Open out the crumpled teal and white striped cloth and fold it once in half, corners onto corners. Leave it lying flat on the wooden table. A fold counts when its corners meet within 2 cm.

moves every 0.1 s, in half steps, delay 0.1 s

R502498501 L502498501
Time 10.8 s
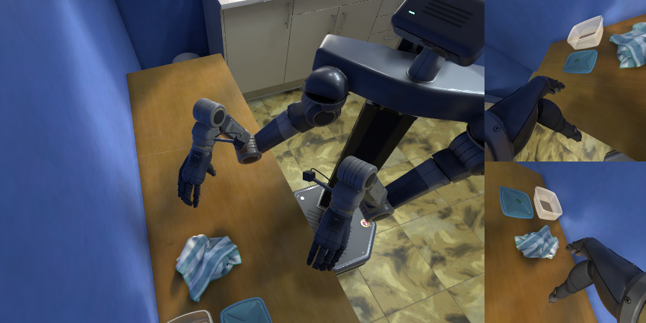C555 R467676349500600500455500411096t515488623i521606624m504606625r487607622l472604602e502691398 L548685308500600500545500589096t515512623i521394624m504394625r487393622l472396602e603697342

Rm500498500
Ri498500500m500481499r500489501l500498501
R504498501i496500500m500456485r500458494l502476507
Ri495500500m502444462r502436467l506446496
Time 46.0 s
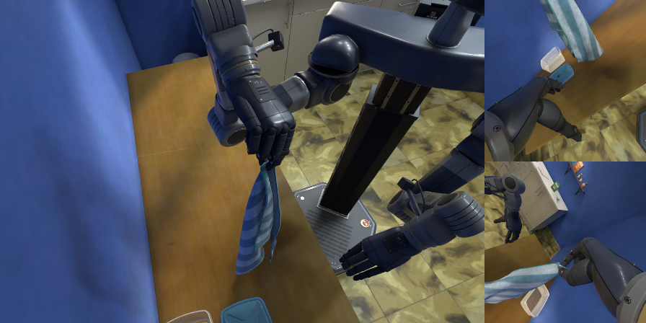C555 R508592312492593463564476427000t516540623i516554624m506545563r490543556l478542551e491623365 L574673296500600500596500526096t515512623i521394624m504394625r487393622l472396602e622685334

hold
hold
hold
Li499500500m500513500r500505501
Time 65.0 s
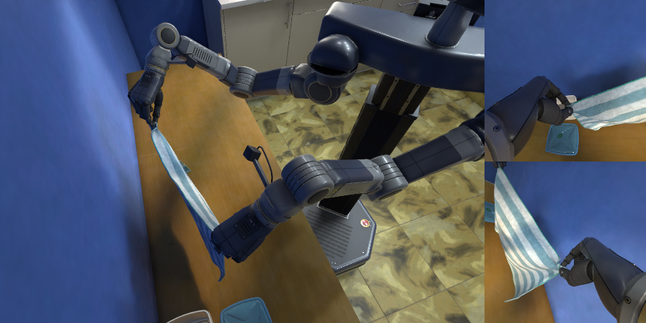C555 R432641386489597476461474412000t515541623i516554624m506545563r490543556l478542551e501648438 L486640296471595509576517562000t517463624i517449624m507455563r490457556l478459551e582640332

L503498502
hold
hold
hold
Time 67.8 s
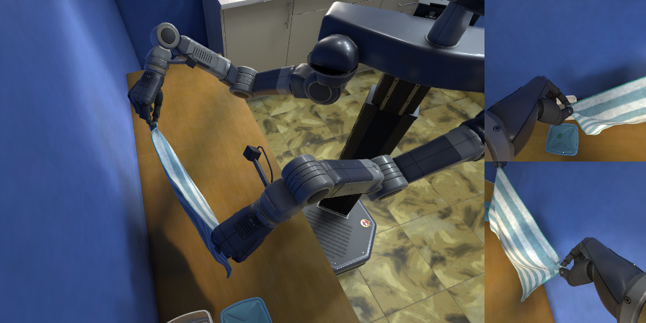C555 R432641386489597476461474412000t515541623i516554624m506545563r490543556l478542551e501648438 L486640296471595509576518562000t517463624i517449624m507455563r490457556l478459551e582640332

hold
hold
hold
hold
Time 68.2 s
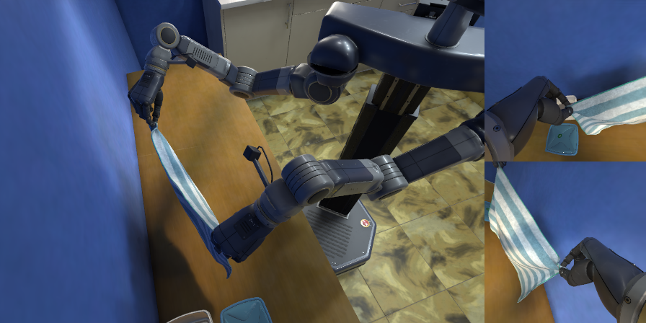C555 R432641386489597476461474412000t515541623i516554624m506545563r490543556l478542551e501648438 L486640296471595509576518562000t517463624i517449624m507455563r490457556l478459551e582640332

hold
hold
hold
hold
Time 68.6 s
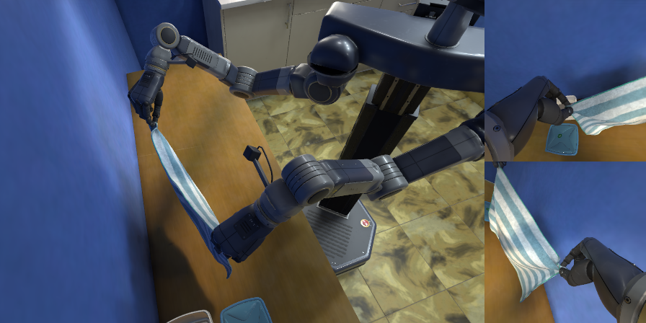C555 R432641386489597476461474412000t515541623i516554624m506545563r490543556l478542551e501648438 L486640296471595509576518562000t517463624i517449624m507455563r490457556l478459551e582640332

hold
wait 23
R502510501 L503512499
R502526501501500498500 L503528499
R501546503502500497500 L504550501
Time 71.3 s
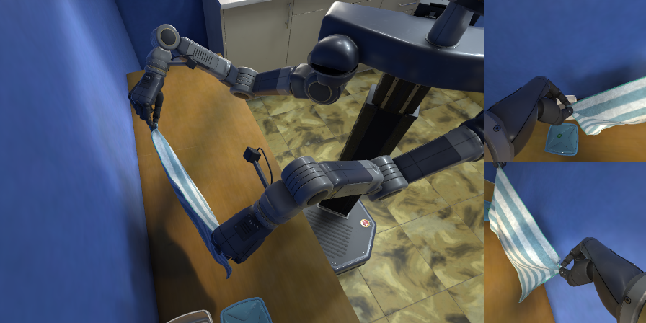C555 R432643386489597477461474412000t515541623i516554624m506545563r490543556l478542551e501649437 L486643296471595509576518562000t517463624i517449624m507455563r490457556l478459551e582640332

R504562505504500498500 L511566502
R521570515507502497500 L526570511501500498500
R541568528508504496500e536556493 L543564522502500497500
R557560534509504494500e540564481 L558558532502502497500
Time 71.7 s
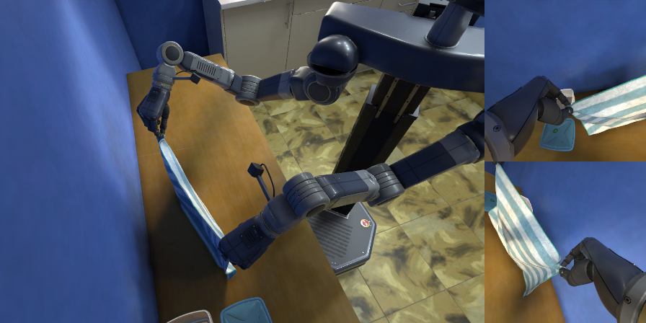C555 R435657388492598481459479411000t515541623i516554624m506545563r490543556l478542551e505656437 L490657297472595510576516562000t517463624i517449624m507455563r490457556l478459551e586651334

R563556536512506493500e545558484 L565552540502502497500
R564556537512506493500e547556481 L565552540501502496500
R564554537512506493500e546554471 L563554539502502494500
R564554537512506493500e546550468 L562556537
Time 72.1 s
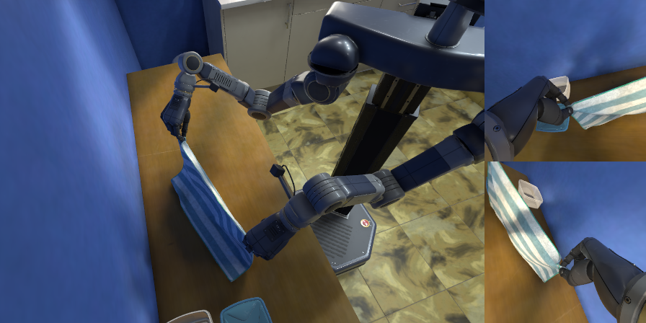C555 R448671396495599488454487412000t514541623i516554624m506545563r490543556l478542551e516670433 L504669305474596511577514562000t517463624i517449624m507455563r490457556l478459551e595667340

R564552537513506492500e545548463 L563556536503502495500
R564552537511506491500e542544456 L565556540502502494500
R563554536510506492500e545540456 L564554541502502494500t501473488
R564556534512506493500e546536451 L562556540
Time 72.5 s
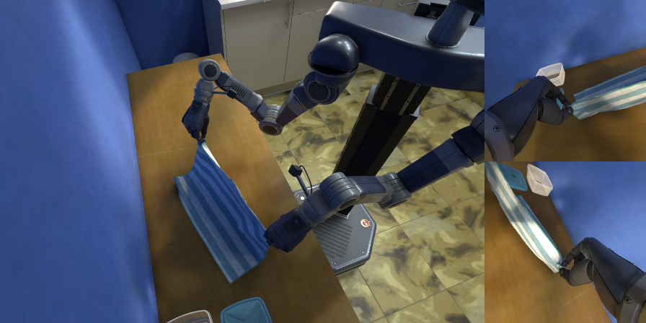C555 R462683405500600497449497414000t514541623i516554624m506545563r490543556l478542551e527682424 L518682314478597512578510561000t517463624i517449624m507455563r490457556l478459551e608679345

R564554534513506492500e548532455 L564556537503500495500
R564554537513506492500 L564556537502502494500
R565554540512506493500 L563556539502502494500
R563554539512506493500 L564556541
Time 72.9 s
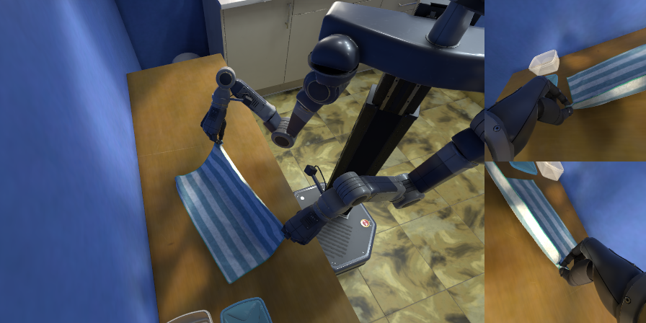C555 R477696413506600505445508417000t514540623i516554624m506545563r490543556l478542551e538689415 L532695322481597514579507560000t517463624i517449624m507455563r490457556l478459551e624688349

R563552536512506493500 L564556541503502495500
R563552536512506493500 L563558539
R563554536513506492500 L563556539501502496500
R561552535510506492500 L563552536502502494500
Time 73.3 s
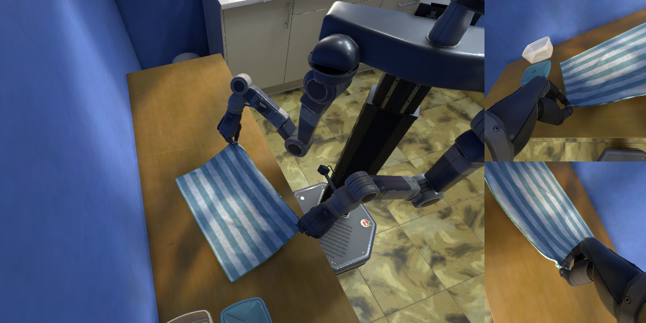C555 R491708422511598514442517421000t514540623i516554624m506545563r490543556l478542551e551693407 L546708331484598515580503560000t517463624i517449624m507455563r490457556l478459551e642693352

R556546531509506494500 L555546533
R539534524508504496500 L541536525502500497500
R525522517507502497500 L526522515
R512510508 L513510509
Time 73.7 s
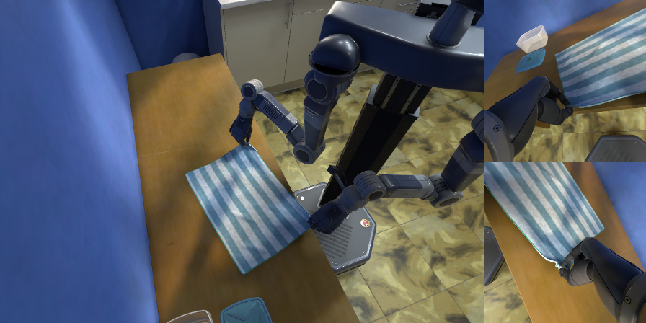C555 R501717428516597519440525424000t514540623i516554624m506545563r490543556l478542551e558693399 L556717337487598517580500559000t517463624i517449624m507455563r490457556l478459551e657693352

R503502502501500498500
hold
hold
hold
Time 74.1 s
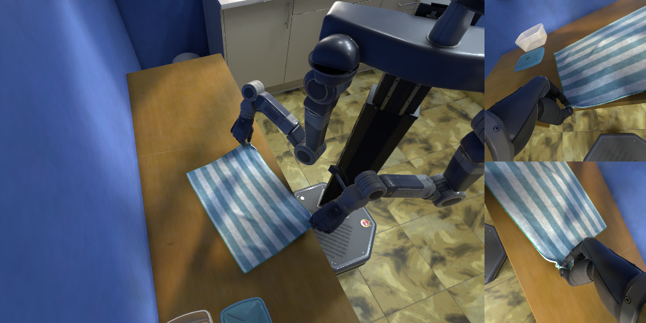C555 R502718429517597520440526424000t514540623i517554624m506545563r490543556l478542551e559693398 L557718338487598517581500559000t517463624i517449624m507455563r490457556l478459551e659693352

hold
L501500498
R500498500
hold
L502500501
hold
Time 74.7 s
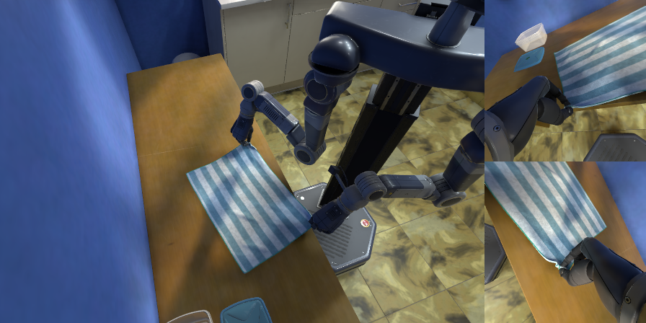C555 R502718428517597520440526424000t514540623i516554624m506545563r490543556l478542551e559693398 L557718338487598517580500559000t517463624i517449624m507455563r490457556l478459551e659693352

hold
R492490494 L492492494
R480478486 L480480486
R464462478 L463464477
R450450471e456498526 L450452471
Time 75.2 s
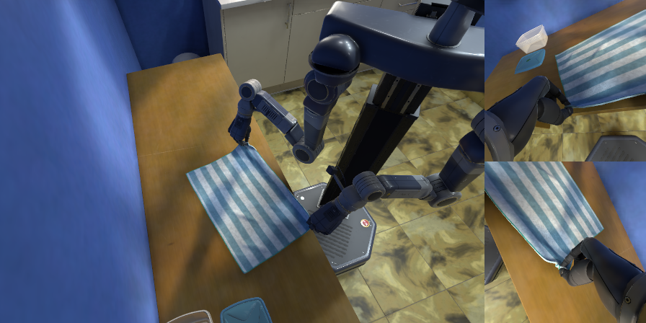C555 R497713426517597520440526424000t514540623i517554624m506545563r490543556l478542551e556693401 L552714335487598517581500559000t517463624i517449624m507455563r490457556l478459551e652693352

R448452469e458496537 L451454469
R453458473e469492549 L456460472
R458462476500502500500e468490546 L456464472501500498500
R445470470499506502500e456490526 L444470464504496498500
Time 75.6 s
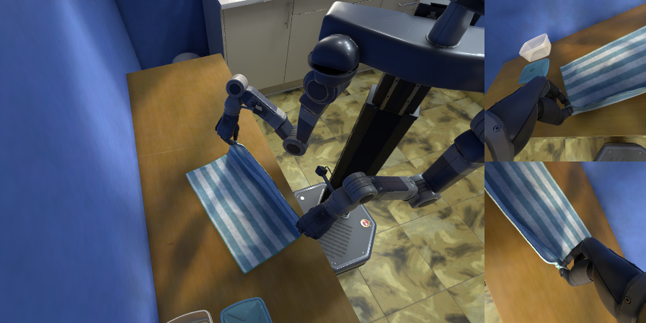C555 R487705420517596520440527425000t514540623i517554624m506545563r490543556l478542551e549692408 L542706329488598517581500559000t517463624i517449624m507455563r490457556l478459551e640692351

R431480463499510502500e445490506 L430478454507494497500
R423494457500514500500e448488498 L421492449510492492500
R422506454500516500500 L417506448513490492500
R423512452501516503500 L420512447512490493500
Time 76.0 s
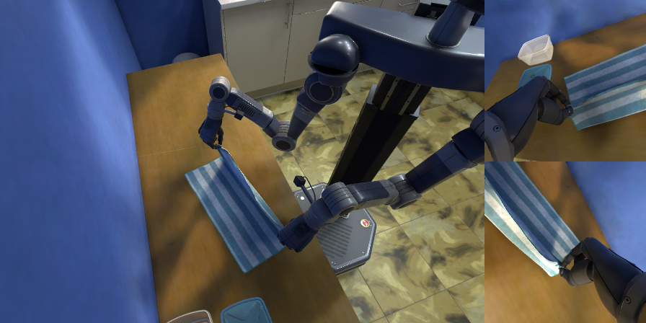C555 R471702411519596519434527430000t514540623i517554624m506545563r490543556l478542551e538690411 L526703319492597523577491563000t517463624i517449624m507455563r490457556l478459551e620686348

R425518454501514503500 L426514449511490495500
R430530457501510503500 L431528455508492496500
R435542460501506503500 L434542462
R441552462 L439552465500498500500
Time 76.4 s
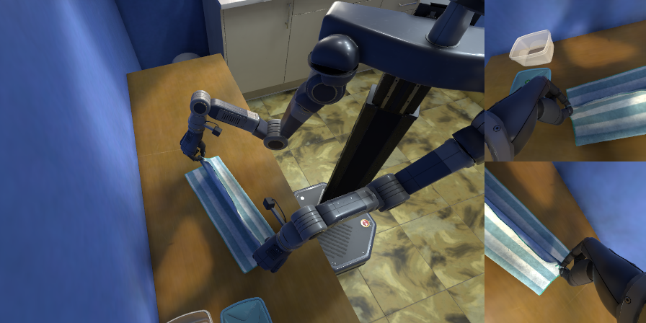C555 R454708401521596517428527437000t514540623i517554624m506545563r490543556l478542551e529687410 L509708309496595531573482566000t517463624i517449624m507455563r490457556l478459551e603674341

R448556467 L445556467
R458550476 L454552471
R468540483 L465542476
R480528491 L480528486
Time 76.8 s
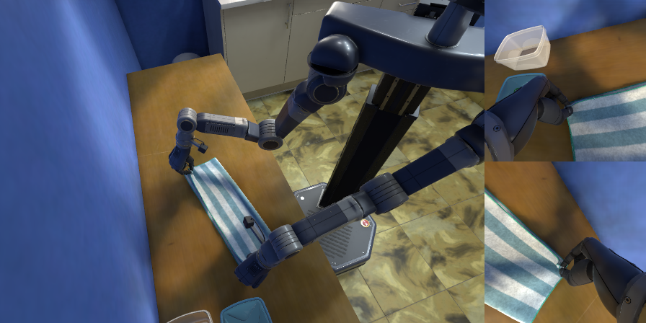C555 R443719394521596517427527437000t514540623i517554624m506545563r490543556l478542551e523684409 L497719302496595531573481566000t517463624i517449624m507455563r490457556l478459551e592661333

R491516499 L493518495
hold
R502498501
hold
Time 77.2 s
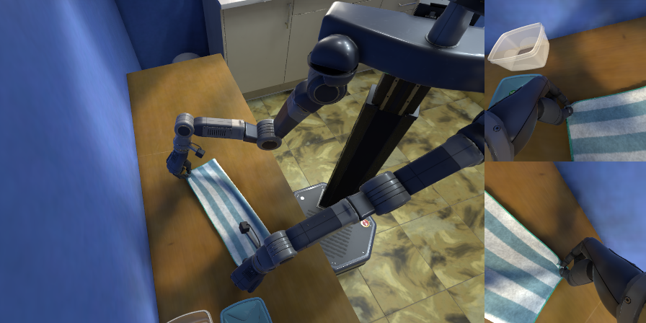C555 R440722393520596517427526437000t514540623i517554624m506545563r490543556l478542551e522684408 L495723300495595531573482566000t517463624i517449624m507455563r490457556l478459551e589653329

hold
hold
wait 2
L506496502
hold
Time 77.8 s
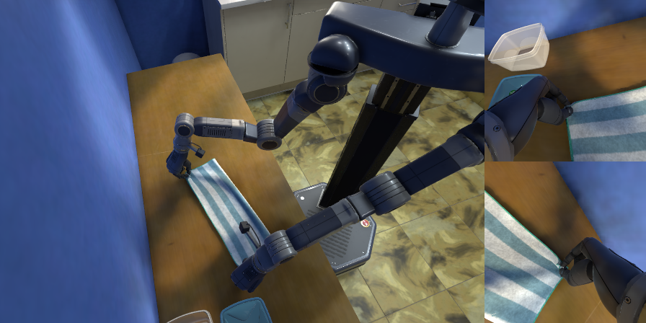C555 R440722393520596517427526437000t514540623i517554624m506545563r490543556l478542551e522684408 L495723300495595530573483567000t517463624i517449624m507455563r490457556l478459551e589653329

L505498503
hold
hold
R509494504 L506496502
R518488510 L509494504
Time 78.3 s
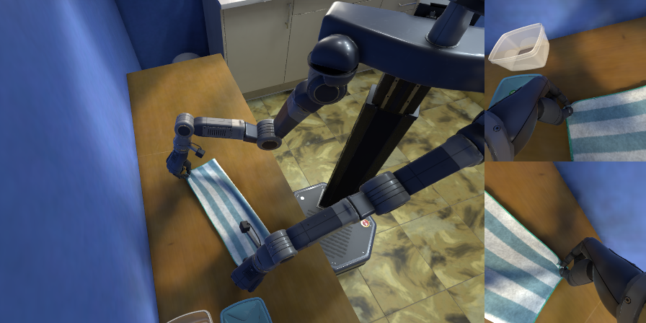C555 R440722393520596517427526437000t514540623i517554624m506545563r490543556l478542551e522684408 L495723301495595530573483567000t517463624i517449624m507455563r490457556l478459551e589654330

R520490514 L511496505
R517496514 L509496504
R513508509 L508500503
R508516506 L506504502
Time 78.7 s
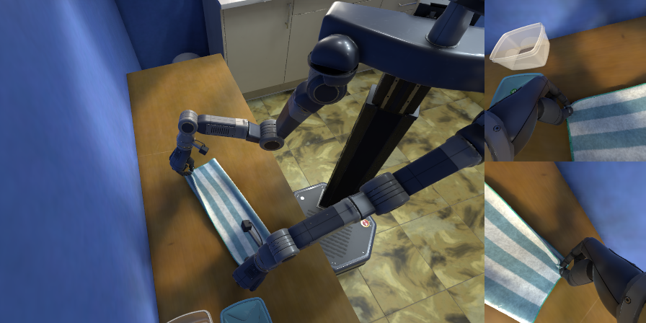C555 R444721395520597517427526437000t514540623i517554624m506545563r490543556l478542551e524685409 L496722301495595530573483567000t517463624i517449624m507455563r490457556l478459551e591658331

R505512503
hold
hold
hold
hold
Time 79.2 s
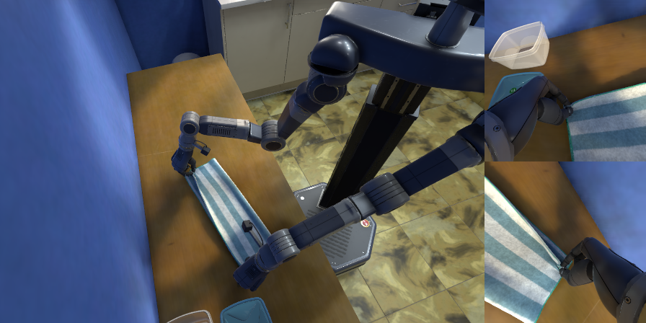C555 R444723396520596517427526437000t514540623i517554624m506545563r490543556l478542551e526686408 L496723301495595530573483567000t517463624i517449624m507455563r490457556l478459551e591658331

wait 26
R500498500t503518493i503483493 Lt501475489i504521489m500500501r500500501
R498498499t503516494i503485494 L502496501t499486495i501509495m500500502r500500503l500500502
R498498499t503510496i502490496m500500502r500499502l500499501 Lt498499499i499496500m500500506r500502508l501502507
R499496497t501500499i499500499m500499504r500498506l501498505 L500496500t498504500i498491501m500501506r500501506l500501505
R499496497t500489501i498510501m500499509r500498505l501498505 Lt498509501i498487502m500501505l500501503
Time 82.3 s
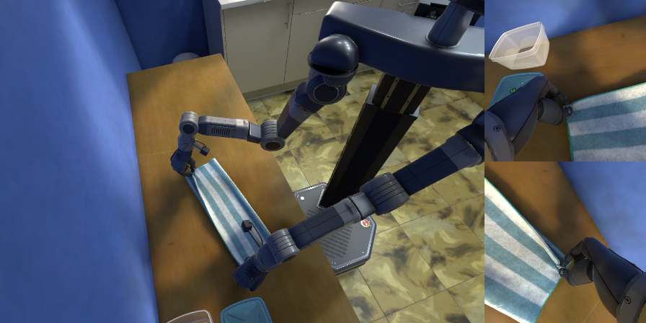C555 R444723395520596517427526437000t515539623i517554624m506544565r490542558l478541552e525685408 L496723301495595530573482566000t516463623i516445624m507455568r490459562l479460556e591657331

R498496499t501492501i498508501m500499506r500498507 L503494499t499508501r500500502l500500502
R497496498t501484501i498516501r500499505 L503496499t500508501i499491501m500500502r500500502
R497492498t500494501i499506501m500500502l500500502 L503496499t500503500i500498499m499500502
R497484498t500491500i500509500m500500502r500500502 L501486498t500505500i500496499r500500502l500500501
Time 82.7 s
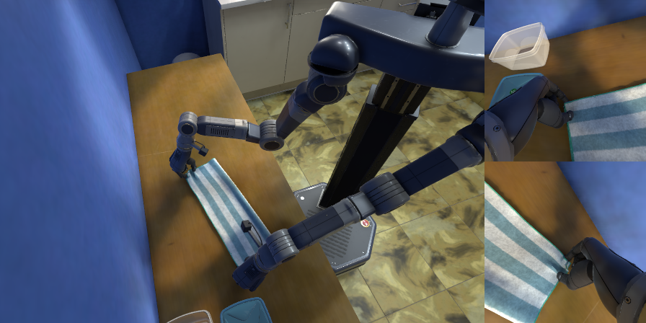C555 R443723395520596517427526437012t515527624i515566625m506543571r490540565l478540556e524685408 L496723301495595530573483566011t515471624i515434626m507456571r490459564l478460558e590657331

R495474497i500504500m500500502 L503474499m500500502r500501501
R498456499498500503500m500500502l500500502 L507454505497502501500m500500502r500501501
R505440503495500504500m500500502e492494512 L515438510493506500500l501501501
R520432514492500509500 L530428520484510499500m500500501
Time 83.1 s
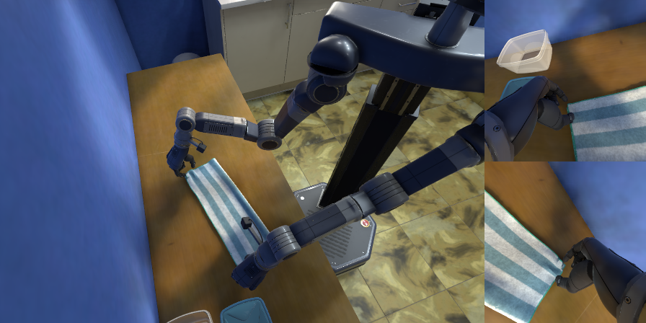C555 R442715394518597516427524437021t515522624i515572625m506543573r490540566l478540558e522684408 L496715301495596529573484566016t515475624i515431625m506456573r490460566l478460559e591659332

R534430521487500515500l501499501 L542428531477516499500
R541426525484500516500 L552428538475520497500
R541424525484500516500 L556428538475520497500
R536434522487500515500 L549436531477518499500
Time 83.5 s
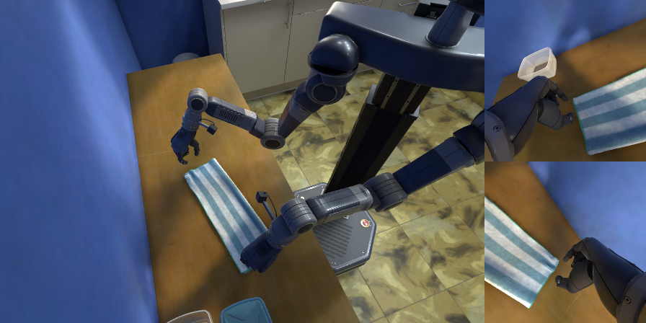C555 R448699398507600507425510435021t515521624i515572625m506543574r490540566l479539560e526686411 L506699307498599512581494559017t515475624i515431625m506456574r490460566l479461560e598670339

R526448518490500510500 L535450524481514496500
R516470511494500505500 L520472514489510498500
R507488505 L507490505496504499500
L503498499
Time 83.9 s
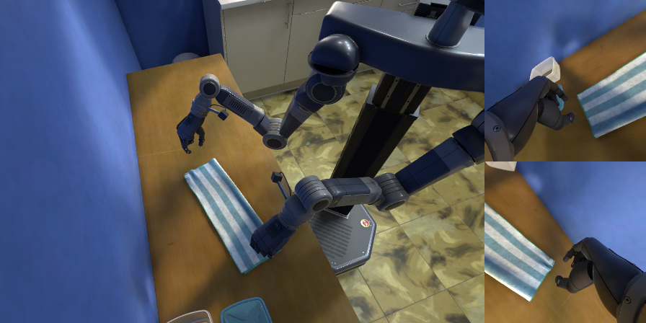C555 R453690401500600500424500435021t515521624i515572625m506543574r490540566l479539560e529687411 L512690311499600500586501551017t515475624i515431625m506456574r490460566l479461560e602674341

hold
hold
hold
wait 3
R492526487t500501500i500499500
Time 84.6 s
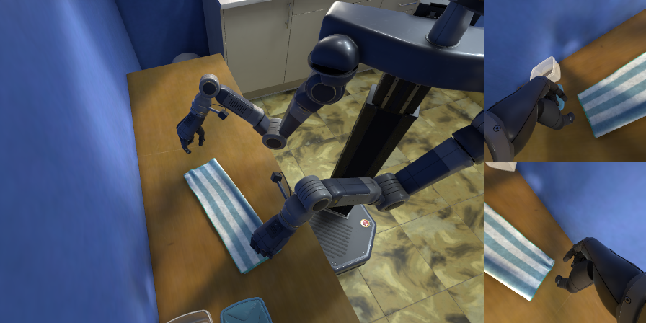C555 R453690401500600500424500435021t515521624i515572625m506543574r490540566l479539560e529686411 L512690311499600500586500552017t515475624i515431625m506456574r490460566l479461560e602674341

R482554473t500506499i500494499m500500499r500500499l500500499
R476574464t500503500i500497500m500501500r500501500l501500500 L501500498
R471582458t500507500i500492500l501500500
R469584457t500509501i501490501m500500501l500500501 L502498501
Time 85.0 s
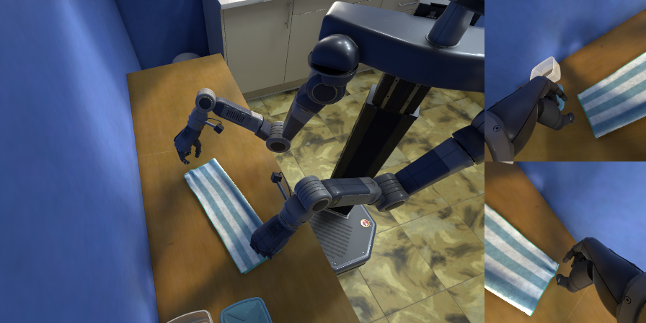C555 R448703395501600500424501434016t515525624i515568625m506543574r490540566l479539559e531688409 L512691310500600500586500552017t515475624i515431625m506456574r490460566l479461560e602674341

R472580464t500510500
R482566483t500505499i500494498m500500499r500500499l500500499
R493552500t500501500i500498499m499500500r500499500l500500499
R494532513t500503499i500495498m500500499
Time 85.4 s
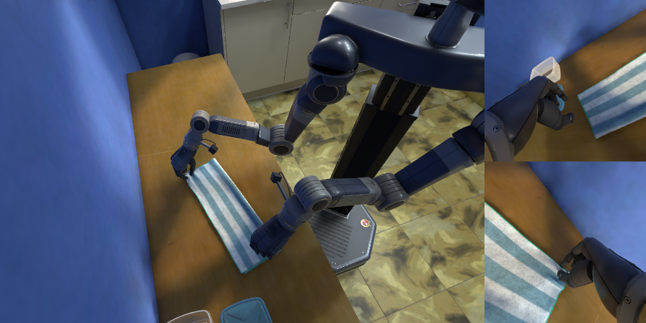C555 R442720389501600500424501435002t515534624i516558625m506544574r490541566l479539559e533689406 L512690310499600500586500552017t515475624i515431625m506456574r490460566l479461560e602674341

R492514519t501512496i502487496m500500498r500500498l500500498
R490504522t502521492i504479491m500500497r500500497l501500497
R490502525t500499501i500503501m500500501r500501500l500500501
R490500525t500502500i500501500m500500499r500501500l501500500e487494515
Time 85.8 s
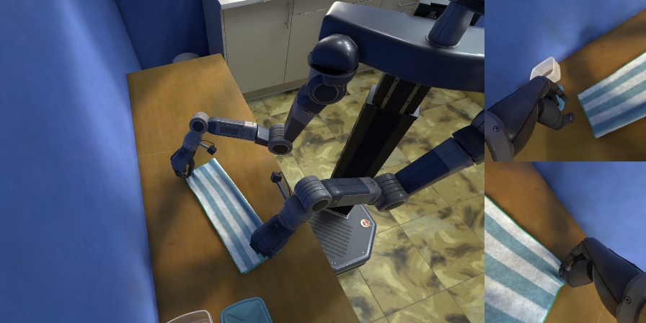C555 R440724393500600500424500435000t516540622i517550622m506544572r490540564l479539557e533689407 L512690310499600500586500552017t515475624i515431625m506456574r490460566l479461560e602674341

R491494520t501507498i501496498m500500497r500501498l500501498
R494474515t501507498i501494498m500500497
R501452513t500505499i500496499m500500498
R520432509t500501500i499500500m500500501r500499500l501499501
